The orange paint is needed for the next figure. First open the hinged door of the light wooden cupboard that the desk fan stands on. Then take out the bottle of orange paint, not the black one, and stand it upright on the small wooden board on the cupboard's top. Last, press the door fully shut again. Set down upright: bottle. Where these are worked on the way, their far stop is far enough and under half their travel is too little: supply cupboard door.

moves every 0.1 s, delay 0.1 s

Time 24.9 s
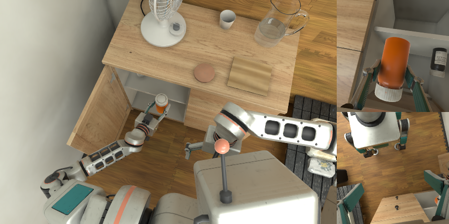C572 R535705274491596473405500530144e622651272 L492781356545538581413500549059e395735256

L518437490500512499500
L521435494500512499500
L522434495500513499500
L522434494501513500500
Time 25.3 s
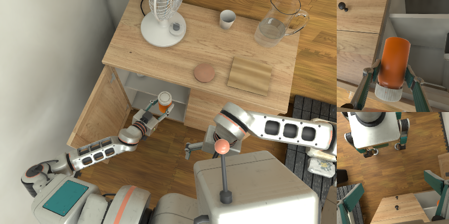C572 R535705274491596473405500530144e622651272 L497759350556538574420500560059e387717263

L522434495501513500500
L522434494501513499500
L522435495501512499500
L523436496501512499500
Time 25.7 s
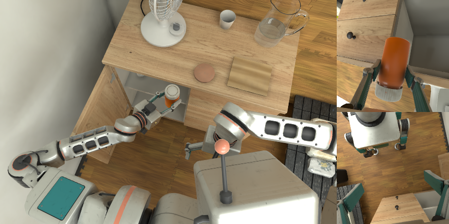C572 R535705274491596473405500530144e622651272 L505736348567538564431500572059e385702270

L526437497500511499500
L534442499500510499500
L542448502500509499500e530516541
L551460507e543526551
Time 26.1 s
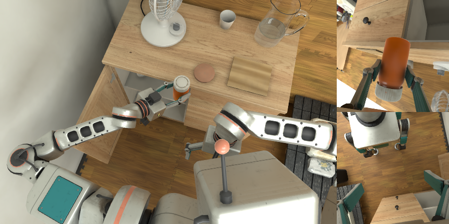C572 R535705274491596473405500530144e622651272 L514714347575538554441500581059e388698277

L557471512e555527556
L562484516500499499500e564528555
L563492519501497499500
L564497520501496499500
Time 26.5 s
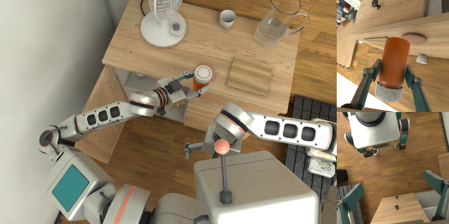C572 R535705274491596473405500530144e622651272 L533703351577538550445500584059e406707296

L563499520500495499500
L563501521500495500500
L563501521500495500500
L563501521501495500500
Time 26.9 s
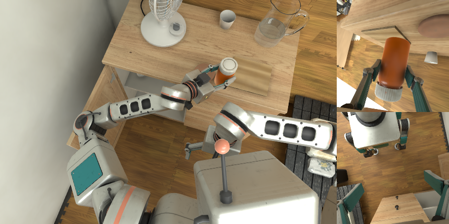C572 R535705274491596473405500530144e622651272 L557703358575538554441500581059e432714310

L562502521500495499500
L556509519500495499500
L547516516500496499500e548508502
L532523510501497499500e530510498
